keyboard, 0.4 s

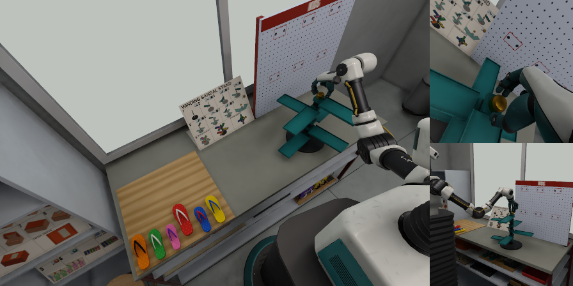R 416 692 768, 2 100 0, -57 1 82, 38, tips 15 21 124, 24 73 125, 6 73 125, -10 40 66, -22 39 59. Base. Camera 1025, -10 79 60, 99 12 0

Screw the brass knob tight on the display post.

> w1 q39
